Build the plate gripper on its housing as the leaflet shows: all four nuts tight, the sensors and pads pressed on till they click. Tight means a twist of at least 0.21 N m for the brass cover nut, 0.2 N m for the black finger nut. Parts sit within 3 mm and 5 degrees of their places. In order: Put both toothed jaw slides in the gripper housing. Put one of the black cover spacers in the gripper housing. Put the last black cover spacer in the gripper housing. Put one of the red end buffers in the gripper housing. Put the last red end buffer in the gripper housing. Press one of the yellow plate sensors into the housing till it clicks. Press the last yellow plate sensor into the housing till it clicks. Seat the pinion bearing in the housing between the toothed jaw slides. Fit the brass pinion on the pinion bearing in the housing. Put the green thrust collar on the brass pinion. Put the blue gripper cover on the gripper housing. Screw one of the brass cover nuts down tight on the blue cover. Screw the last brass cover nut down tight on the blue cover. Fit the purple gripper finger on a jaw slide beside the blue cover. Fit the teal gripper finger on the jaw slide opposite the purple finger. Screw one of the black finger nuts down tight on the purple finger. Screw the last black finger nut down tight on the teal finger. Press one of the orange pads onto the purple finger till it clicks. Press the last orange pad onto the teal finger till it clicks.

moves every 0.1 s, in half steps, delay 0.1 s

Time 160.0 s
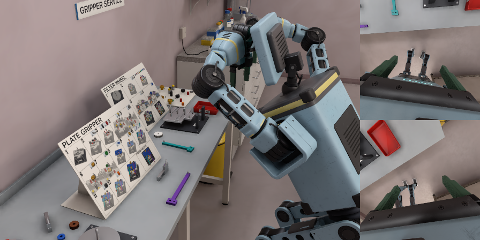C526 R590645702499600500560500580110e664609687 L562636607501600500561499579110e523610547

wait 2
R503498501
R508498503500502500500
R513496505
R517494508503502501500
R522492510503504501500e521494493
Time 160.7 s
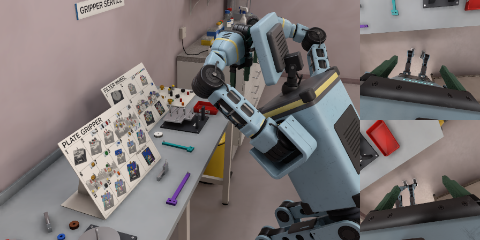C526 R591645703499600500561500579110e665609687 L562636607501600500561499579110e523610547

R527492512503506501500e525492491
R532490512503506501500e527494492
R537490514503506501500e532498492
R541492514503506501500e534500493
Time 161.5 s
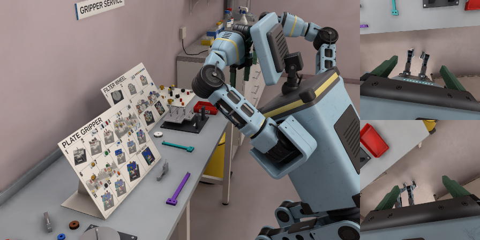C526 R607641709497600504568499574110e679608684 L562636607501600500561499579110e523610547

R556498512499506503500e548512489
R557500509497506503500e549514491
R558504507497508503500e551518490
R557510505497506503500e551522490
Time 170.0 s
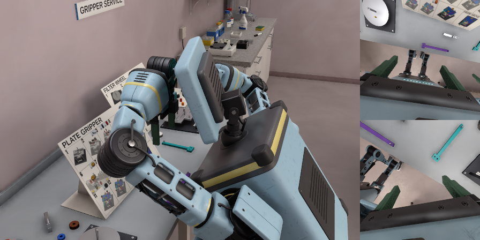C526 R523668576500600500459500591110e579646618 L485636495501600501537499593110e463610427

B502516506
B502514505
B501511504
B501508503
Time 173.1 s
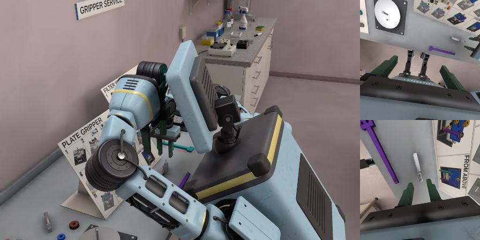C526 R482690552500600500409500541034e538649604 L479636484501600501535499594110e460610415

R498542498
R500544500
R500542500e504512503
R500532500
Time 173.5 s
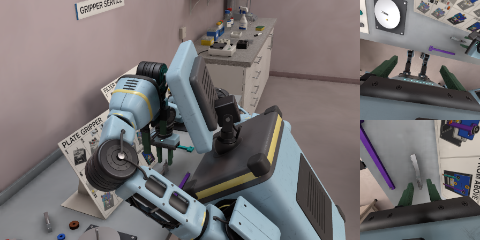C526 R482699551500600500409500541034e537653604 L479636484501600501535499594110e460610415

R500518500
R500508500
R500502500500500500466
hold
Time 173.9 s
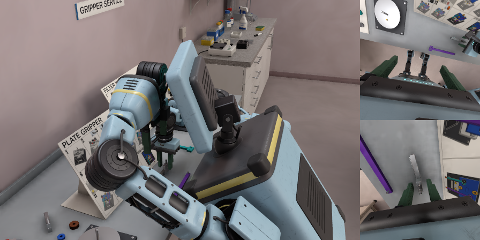C526 R482703552499600500409499541034e538654604 L479636484501600501535499594110e460610415

hold
hold
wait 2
R500498500 L498500500500498500492
R500486500 L481504496500492500500
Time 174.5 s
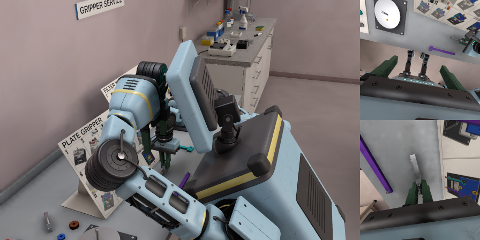C526 R482703552499600500409499541012e538654604 L479636484501600501535499594110e460610415

R500472500 L463508493500482500488
R500456500 L440514489500468500500
R500440500 L424518487500456500491
R502422500500502500500 L412522487500444500500e491512473
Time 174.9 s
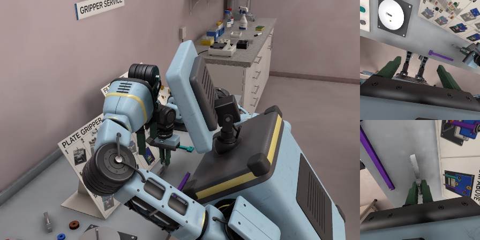C526 R482697552499600500409499541012e538652604 L471638483501600500521499598094e458612412

R510412501500504500500 L403522486500434500492e495508472
R533416504500508500500 L405520484500428502500
R559428507500514500500 L409520485500428502492
R578446508500516500500e558476515 L412520487500428502500
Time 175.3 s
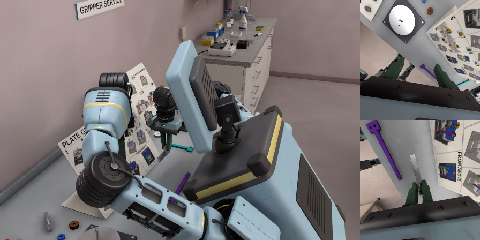C526 R485679552499600500410499544012e539645603 L451643480501600500473500596077e456614407

R584462510500516498500e565484516 L412520487500428502491
R576472509500514498500e558492513 L414520487502428502500
R559478507500510498500 L416520486500426502492
R541484503500506498500 L416520486500426500500
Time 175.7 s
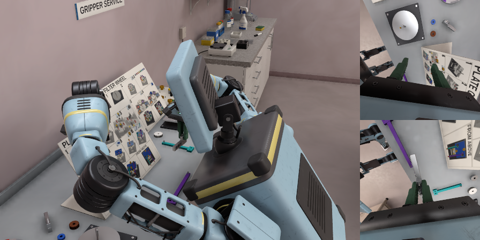C526 R502670554499600500416499554012e552641606 L431648477500600501426499567060e455617407

R525492503 L412520487500428502492
R510496501500502500500 L409522485500428502500
L408522487500430502492
L412522487500436502500
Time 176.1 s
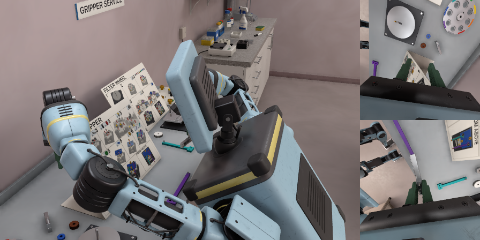C526 R509668554500600500418500557012e556641607 L412652474500600501401500517044e453620412

L416522488500442502500
L428540491500446502500
L443568493500452502500
L463588495500468500500
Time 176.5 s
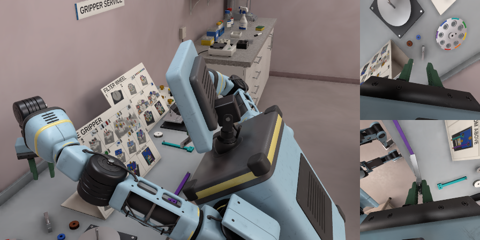C526 R509668554500600500418500557012e556641607 L394659471500600500404500471036e451626424

L484596498500486500500
L496590501e487524463
L500576500e488522471
L500554500e494518481
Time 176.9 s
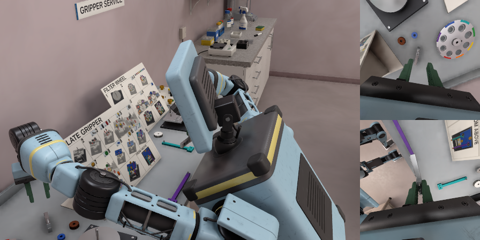C526 R509668554500600500418500557012e556641607 L389679470500600500410500457036e447634420

L500534502e495514491
L500518500
hold
hold
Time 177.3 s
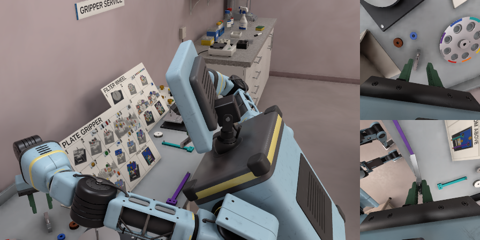C526 R509668554500600500418500557012e556641607 L389688470499600500410500457036e446637418

hold
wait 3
L507512505
L509524509
L507536505
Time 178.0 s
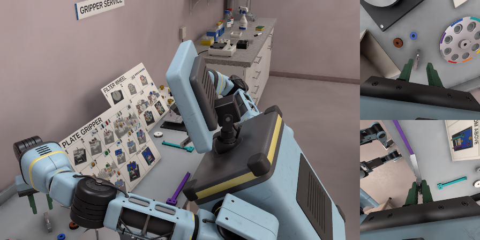C526 R509668554500600500418500557012e556641607 L389689471499600500410500457036e446638417

L502544502500500502500
L500548500
L498544500
L500532500
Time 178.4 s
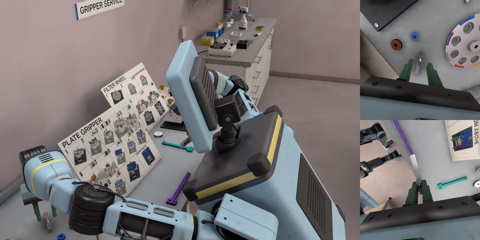C526 R509668554500600500418500557012e556641607 L390698472499600500410499457036e445641416

L500520500
L500508500
L500502500500500500464
hold
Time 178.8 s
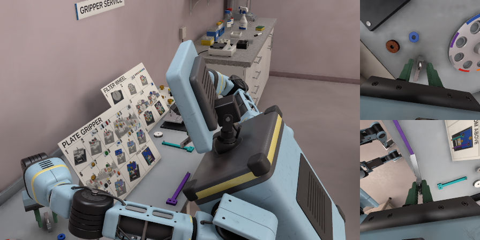C526 R509668554500600500418500557012e556641607 L390703472499600500410499457036e444644415

L500500500
hold
hold
hold
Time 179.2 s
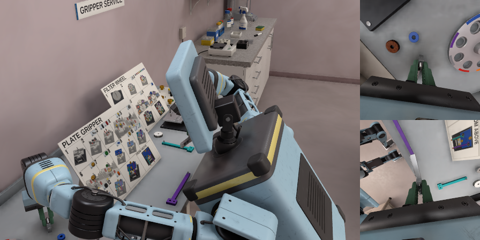C526 R509668554500600500418500557012e556641607 L390703472499600500410499457011e444644415

L500498500
L500488500
L500472500
L502450500
L502434500
L500418500
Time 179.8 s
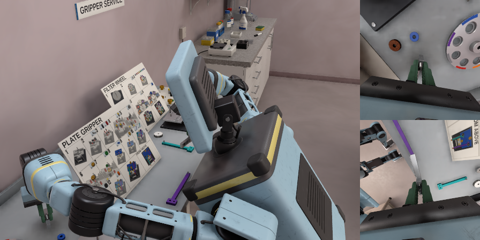C526 R509668554500600500418500557012e556641607 L390697472499600500410499457011e445641416

L500406500
L502400500500502500500
L506400499500508500500
L521408491500524500500
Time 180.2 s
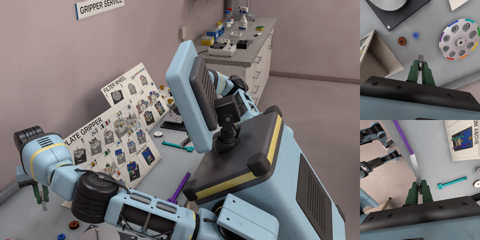C526 R509668554500600500418500557012e556641607 L390677471499600500410499457011e447633419

L538424483500540500500
L555456475500548500500e510462434
L567488469500548498500e507476414
L574506464500550498500e506490406
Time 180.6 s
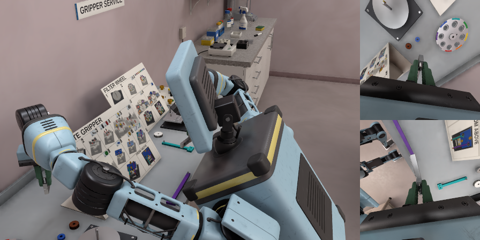C526 R509668554500600500418500557012e556641607 L398661468498600501401499483011e450625413

L582508461500558498500e511494408
L590512460500562498500e511502414
L592510460500560498500
L582510463498552498500
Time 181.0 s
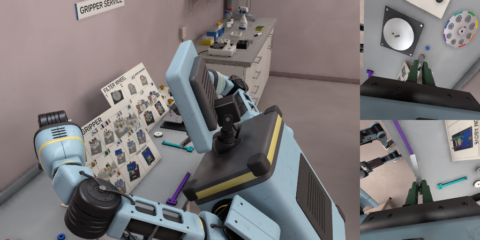C526 R509668554500600500418500557012e556641607 L416663460499600501403499525011e452623393

L569510469500538498500
L552508477500526498500
L534504486500516498500
L519502492500508498500
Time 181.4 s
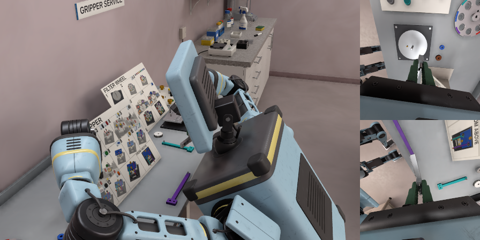C526 R509668554500600500418500557012e556641607 L431665453499600500416499554011e455626381

L508500497
hold
hold
hold
B500498500
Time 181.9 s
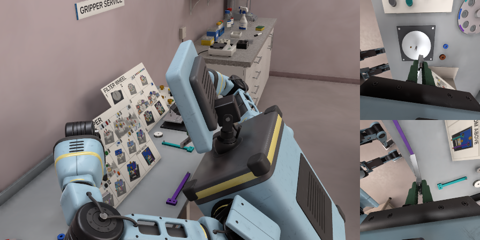C526 R509668554500600500418500557012e556641607 L433665452500600500418500557011e455626379

B500496501
B500495501
B499493501
B499491502
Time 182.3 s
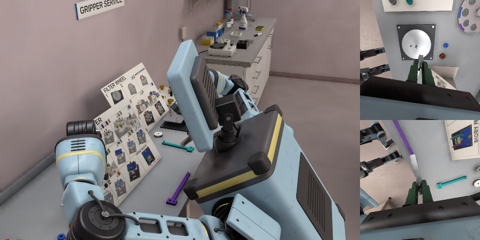C526 R509668556500600500418500557012e556641608 L434665453500600500417500556011e456626381

L502498500 B499489502
B500487502
B500485503
B499483504
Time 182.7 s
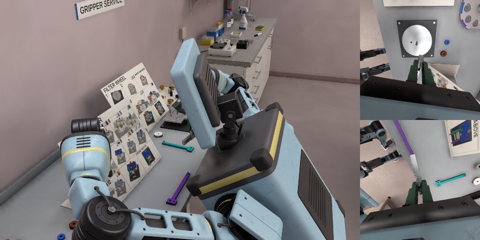C526 R510668560500600500417500556012e558641613 L436665457500600500417500556011e458626384

B499482504
B499480503
B499478504
B498477504
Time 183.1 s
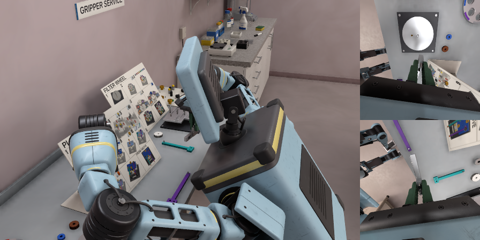C526 R513668567500600500417500555012e559641620 L440665463500600500416500555011e462626390

B498476505
R502498500 B499474505
B499472505
B498471505
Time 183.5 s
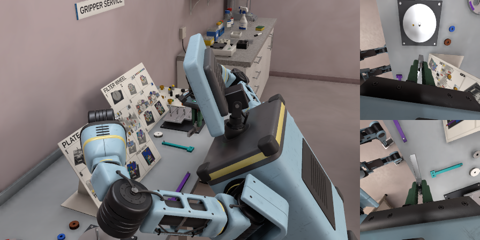C526 R515668576500600500416500554012e561641630 L444665472500600500416500554011e468626399

B498470506
B498468506
B498467506
B499466506
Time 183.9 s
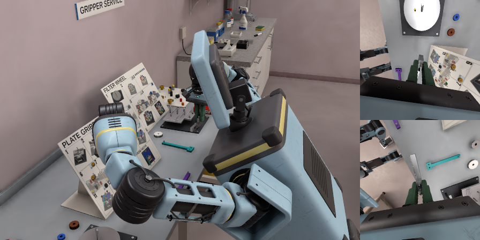C526 R519668588500600500415500553012e563641642 L449665482500600500415500552011e474626409

B499465507
B498464507
B498464507
B498463507
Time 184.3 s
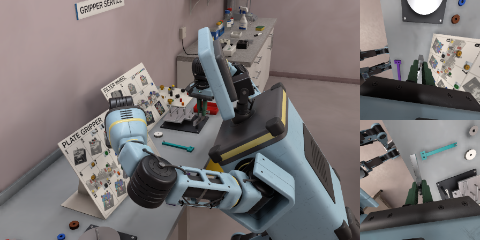C526 R522668602500600500414500551012e566641656 L455665494500600500414500550011e481626422

B498462507
B498462507
B498461507
B498460508
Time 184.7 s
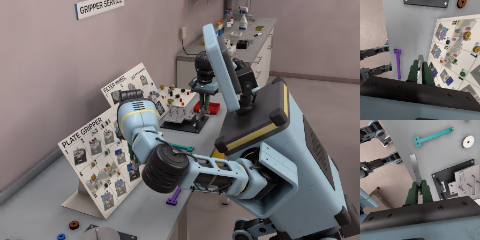C526 R526668616500600500413500549012e568641672 L461665507500600500413500549011e488626435

B498460508
B498460507
B498460507
B498460508
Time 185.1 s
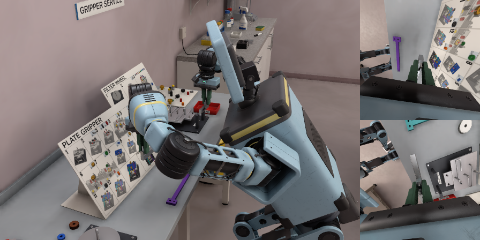C526 R529668632500600500412500547012e570641688 L466665521500600500411500546011e496626450

B498460508
B498460507
B497460507
B497461508
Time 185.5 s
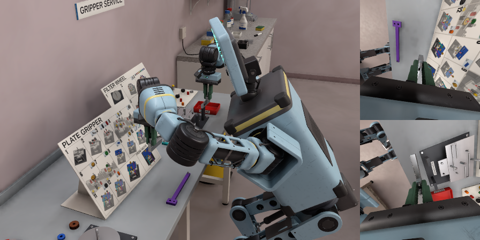C526 R532668647500600500411500545012e571641704 L472665535500600500410500544011e503626465

B498461508
B498461507
B498462507
B498463507
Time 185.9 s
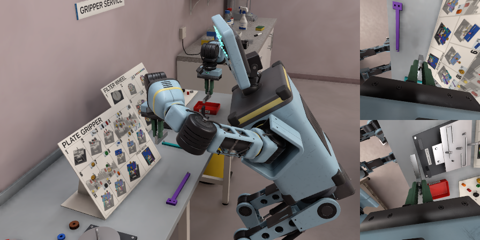C526 R534668662500600500410500543012e573641720 L477665549500600500409500542011e510626479

B498464507
B498465507
B499465506
B499466506
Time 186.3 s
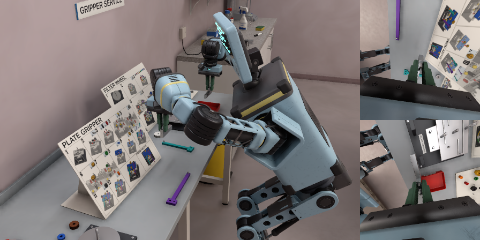C526 R536668676500600500409500541012e573641735 L481665562500600500408500540011e516626493

B498467506
B498469506
B498470506
B498471506
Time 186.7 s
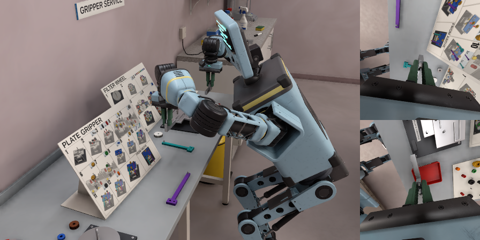C526 R538668689500600500408500539012e574641749 L485665574500600500408500539011e521626505

B499473505
B499474504
B499475504
B499477505
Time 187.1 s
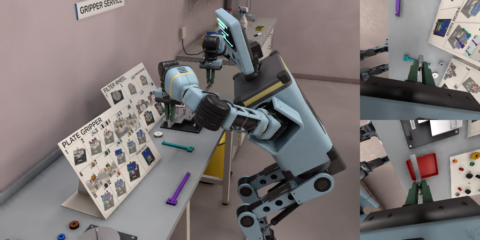C526 R539668699500600500407500538012e574641760 L488665583500600500407500537011e525626516

B499479504
B498481504
B499482504
B499484503
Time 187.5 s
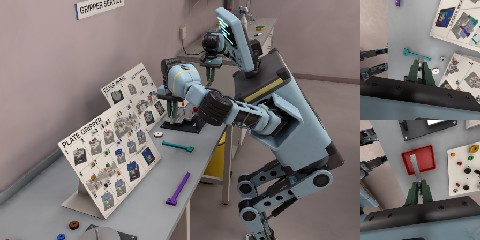C526 R540668707500600500407500536012e574641769 L490665591500600500407500536011e528626524

B499485502
B499487502
B500489502
B500491502
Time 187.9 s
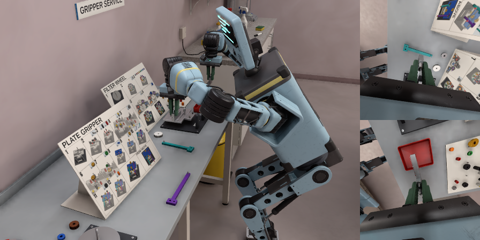C526 R540668713500600500407500536012e574641775 L491665596500600500406500535011e530626530

B499493502
B499495501
hold
B500499500
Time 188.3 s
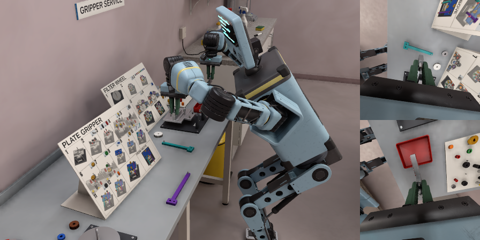C526 R540668716500600500406500535012e574641778 L492665598500600500406500535011e531626533

hold
hold
hold
L502500516
L502502536
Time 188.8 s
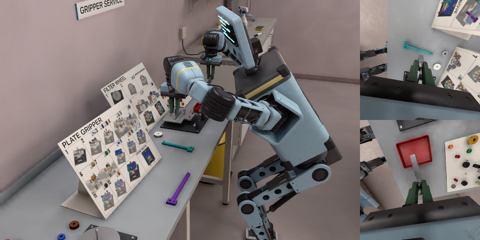C526 R540668716500600500406500535012e574641778 L492665598500600500406500535011e531626533

L503506559
L503508575
L503508589e472484567
L505508597500502502500e475482574
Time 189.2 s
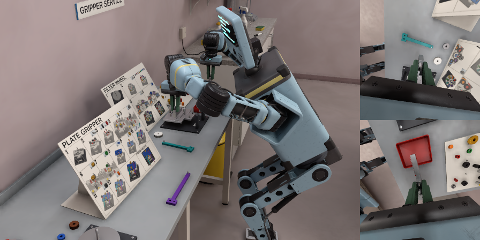C526 R540668716500600500406500535012e574641778 L493667610500600500406500535011e526625542

L506508599e474490580
L506510597e476496582
L505510595e482494582
L505512593e486498581
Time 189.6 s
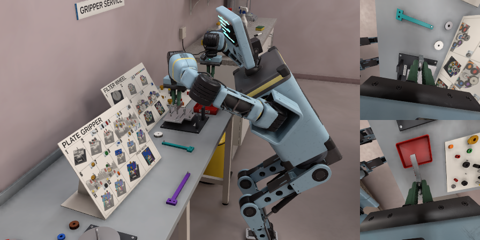C526 R540668716500600500406500535012e574641778 L494669632499600499407500536011e520622560

L505520577e490504567
L504524555
L501522528
L501518508
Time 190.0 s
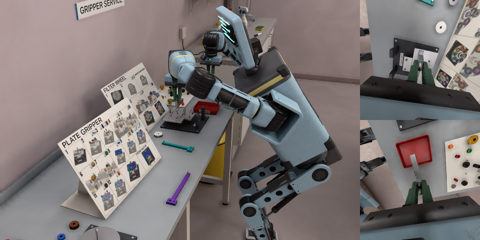C526 R540668716500600500406500535012e574641778 L495673649500600499407500536011e518623575

L500510500
hold
hold
hold
hold
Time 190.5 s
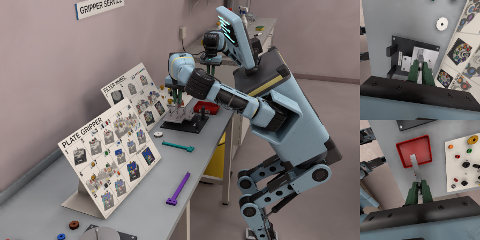C526 R540668716500600500406500535012e574641778 L495676650499600500407500536011e517624576

hold
L500500500
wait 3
L502498502502500500500
L501500506
L503502510
L503504510502500498500
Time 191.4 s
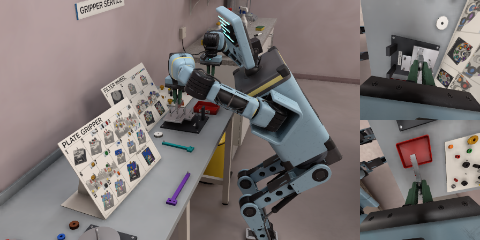C526 R540668715500600500406500535012e574641778 L495676651499600500407499536011e517624576

L501506508
L502508504502500498500
L502510502
L500510500
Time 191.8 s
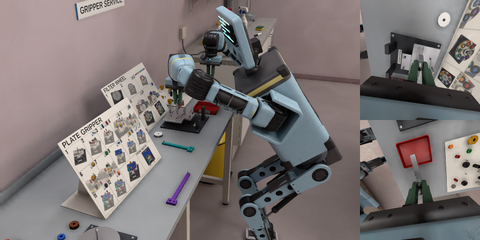C526 R540668716500600500406500535012e574641778 L495678652500600502407500536011e516625577

L500510500
L500508500
L500508498
L500510498
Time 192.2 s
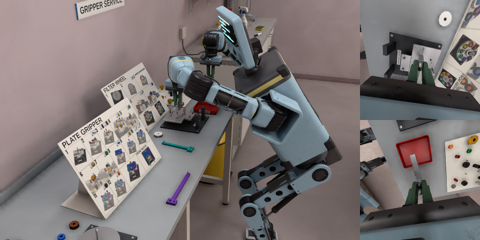C526 R540668716500600500406500535012e574641778 L495680652500600502407500536011e516626577

L500510500
L500510500
L500510500
L500510500
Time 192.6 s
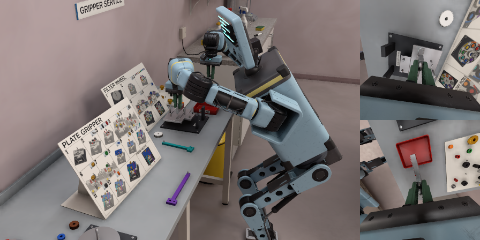C526 R540668716500600500406500535012e574641778 L495683652500600502407500536011e515627577

L500510500
L500510500
L500508500
L500508500
